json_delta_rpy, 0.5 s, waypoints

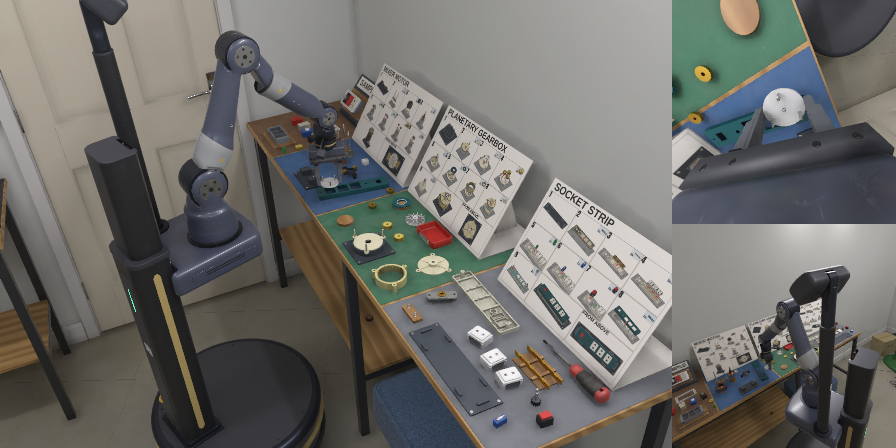R 452 -57 85, 0 1 -100, -86 51 1, 56. Base. Camera -597 -1481 1088, 50 67 -55, 77 -64 -8

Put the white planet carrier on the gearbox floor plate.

{"arm": {"position": {"x": -54.2, "y": -173.1, "z": 4.3}, "rotation": {"roll": -0.2, "pitch": -0.1, "yaw": -10.5}, "grip": 0.43}}
